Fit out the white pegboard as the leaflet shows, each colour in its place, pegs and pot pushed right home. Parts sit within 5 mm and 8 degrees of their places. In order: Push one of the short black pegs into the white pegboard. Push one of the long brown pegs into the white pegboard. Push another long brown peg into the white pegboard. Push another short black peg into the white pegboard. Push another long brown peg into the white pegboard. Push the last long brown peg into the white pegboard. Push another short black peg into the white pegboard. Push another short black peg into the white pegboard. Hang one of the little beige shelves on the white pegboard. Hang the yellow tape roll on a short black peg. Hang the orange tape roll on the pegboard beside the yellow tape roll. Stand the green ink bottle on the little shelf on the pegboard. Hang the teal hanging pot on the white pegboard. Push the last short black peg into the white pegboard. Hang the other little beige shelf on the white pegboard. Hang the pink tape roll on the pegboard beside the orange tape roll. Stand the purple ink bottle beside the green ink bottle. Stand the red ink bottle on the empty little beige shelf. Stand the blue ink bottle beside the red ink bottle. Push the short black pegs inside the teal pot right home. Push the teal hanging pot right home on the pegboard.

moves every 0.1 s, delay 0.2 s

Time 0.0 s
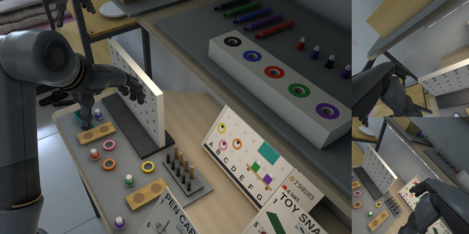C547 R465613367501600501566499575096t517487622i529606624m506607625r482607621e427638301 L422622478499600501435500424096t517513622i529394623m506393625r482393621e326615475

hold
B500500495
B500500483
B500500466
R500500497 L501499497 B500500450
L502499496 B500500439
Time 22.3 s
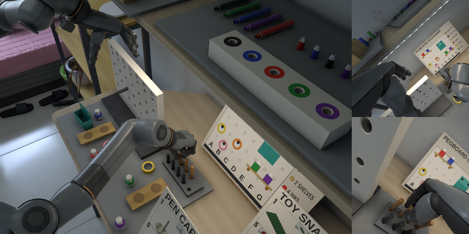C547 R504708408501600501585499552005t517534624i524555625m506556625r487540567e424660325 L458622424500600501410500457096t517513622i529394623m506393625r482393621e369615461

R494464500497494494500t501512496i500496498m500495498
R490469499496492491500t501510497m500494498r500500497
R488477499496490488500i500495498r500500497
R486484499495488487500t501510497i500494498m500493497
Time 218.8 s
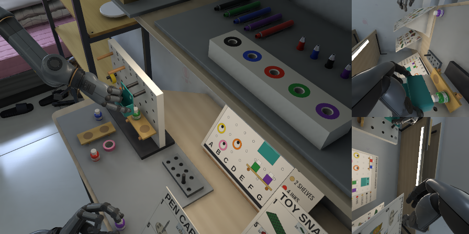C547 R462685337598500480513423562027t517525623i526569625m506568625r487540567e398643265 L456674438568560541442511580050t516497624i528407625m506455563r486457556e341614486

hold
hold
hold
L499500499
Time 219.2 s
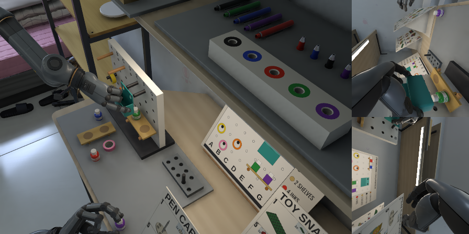C547 R462685337598500480513423562027t517525623i526569625m506568625r487540567e398643265 L456674438568560541442511580050t516497624i528407625m506455563r486457556e341614486

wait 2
L500500500
hold
L502500502
L505501504
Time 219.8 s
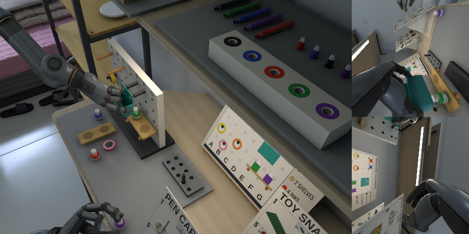C547 R462685337598500480513423562027t517525623i526569625m506568625r487540567e398643265 L456675437568560541442511580050t516497624i528407625m506455563r486457556e341614486

L507502505500500499500
L508501504
L508501504
L508500505
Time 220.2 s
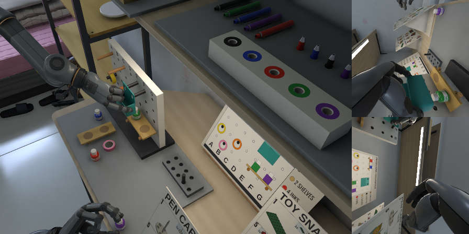C547 R462685337598500480513423562027t517525623i526569625m506568625r487540567e398643265 L458675439569560541442512580050t516497624i528407625m506455563r486457556e342616486

L509500506
L509500506
L506500504
L503500502
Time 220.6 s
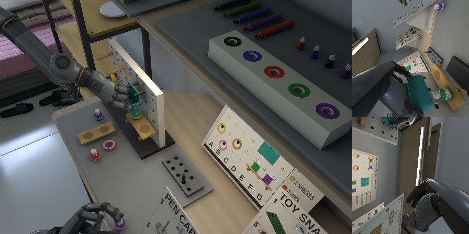C547 R462684337598500480513423562027t517525623i526569625m506568625r487540567e398643265 L462675441569560541442512580050t516497624i528407625m506455563r486457556e344617485

hold
hold
Lt502487501i499511501
Lt501496500i500504500
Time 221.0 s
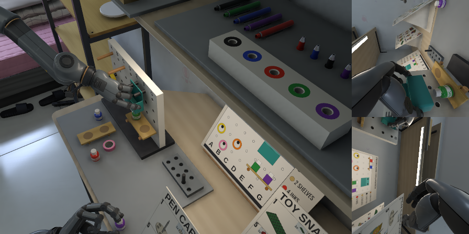C547 R462684337598500480513423562027t517525623i526569625m506568625r487540567e398643265 L463675442569560541442512580050t516497624i528407625m506455563r486457556e344617485

Lt500501500i500499500
Lt500501500i500499500
Lt500502500i500498500
Lt500502500i500498500
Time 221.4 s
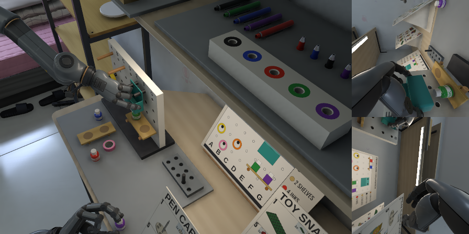C547 R462685337598500480513423562027t517525623i526569625m506568625r487540567e398643265 L463675442569560541442512580053t516499624i528405625m506455563r486457556e344618485

Lt500507500i500497501m500500502r500501502
Lt501512498i501492499m500501506r500501505
Li501493498m500500506r500503507
Lm500500506r500502507
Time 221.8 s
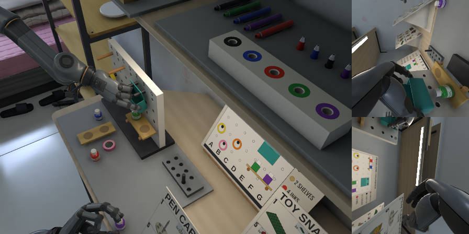C547 R462684337598500480513423562027t517525623i526569625m506568625r487540567e398643265 L463675442569560541442512580059t516504624i528401626m506455564r487458557e344618485

Lm500500506r500501505
Lt500501500r500500503
Lm500500503
Lr500500501
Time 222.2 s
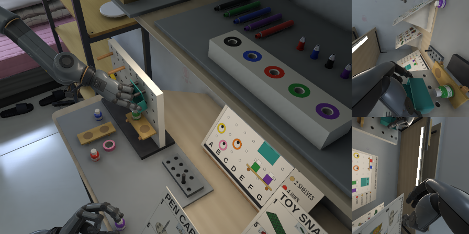C547 R462684337598500480513423562027t517525623i526569625m506568625r487540567e398643265 L463675442569560541442512580068t517512622i529399625m506456573r487460565e344618485

Lm500500501
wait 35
L499500499
L494501495
L491502491i500496499
L497505485
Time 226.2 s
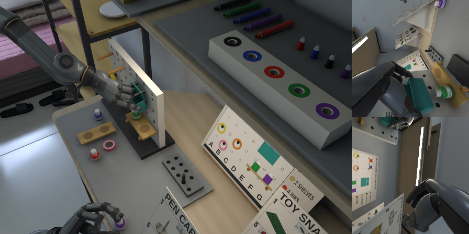C547 R462685337598500480513423562027t517525623i526569625m506568625r487540567e398643265 L462676441569560541442512580068t517513622i529399625m506456575r487460566e344617485

L506508481i500496499
L512511478
L513511480e520506488
L511504488e514500490
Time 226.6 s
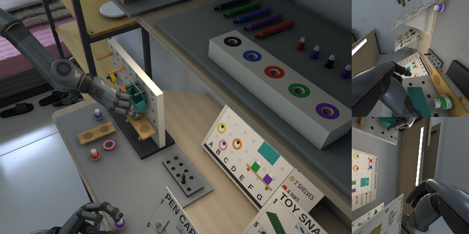C547 R462684337598500480513423562027t517525623i526569625m506568625r487540567e398643265 L463679434569560541442512580070t517513622i529395624m506456575r487460566e349620483

L509496497
L506492502
L505491504
L505492504
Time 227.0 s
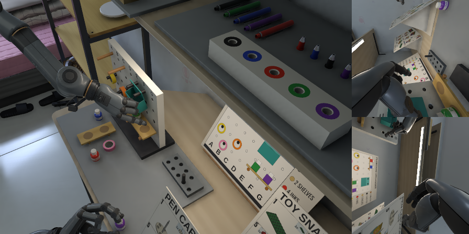C547 R462684337598500480513423562027t517525623i526569625m506568625r487540567e398643265 L468679431569560541442512580071t517513622i529395624m506456575r487460566e353619479

L505494503
L503498502
L502501502
L500502501501501500500
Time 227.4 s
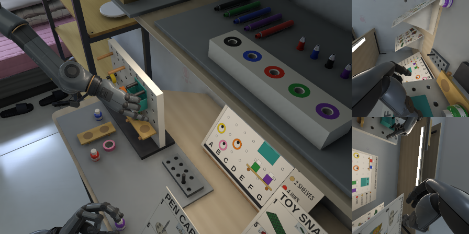C547 R462684337598500480513423562027t517525623i526569625m506568625r487540567e398643265 L469676432569560541442512580072t518514622i529395624m506456575r487460566e353618479

L499502500t498499500
Lt498499500
hold
L500500501
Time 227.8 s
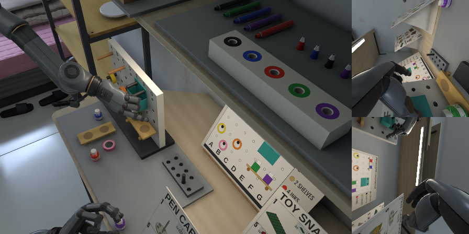C547 R462684337598500480513423562027t517525623i526569625m506568625r487540567e398643265 L469677432569559541442511581072t517514621i529395624m506456575r487460566e354618479

Lt499498500
hold
hold
Lt498498501
Lt498497501
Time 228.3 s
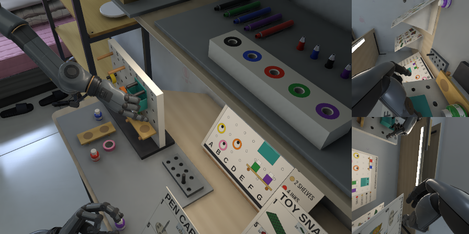C547 R461684337598500480513423562027t517525623i526569625m506568625r487540567e398643265 L469677432569559541442511581071t517513621i529395624m506456575r487460566e353618479

hold
hold
R505503507500500501500 L493500496
R512506514500499504500 L486500493499500500500t499496500
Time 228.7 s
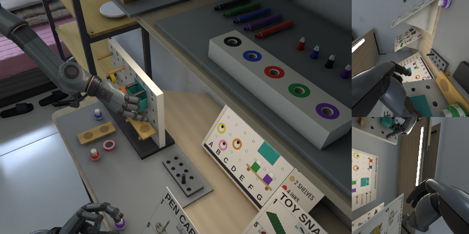C547 R462684337598500480513423562027t517525623i526569625m506568625r487540567e398643265 L469677432569559542442511581070t517513622i529395624m506456575r487460566e353618479

R516506519501498509500 L482501496497498502500t501500500
R516505521501498513500 L481501503495495503500t501503500
R516504522501497516500 L478500510493493505500t501503500
R516504523501496518500 L474501517490491507500
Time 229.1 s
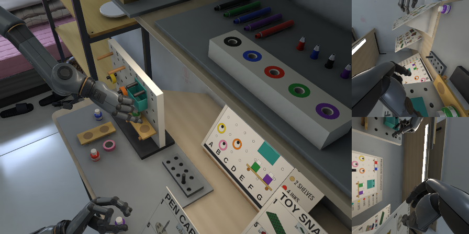C547 R467687343598510482519423562027t517525623i526569625m506568625r487540567e400646267 L463677430567562541440513579068t516510622i529395624m506456575r487460566e351617481

R518505523500496519500 L470501524489489508500e473485511
R520506523500497520500 L465501530489489508500
R521505524501497520500e510495509 L463501534489489508500
R520505526501496519500e511496510 L463501535489489508500
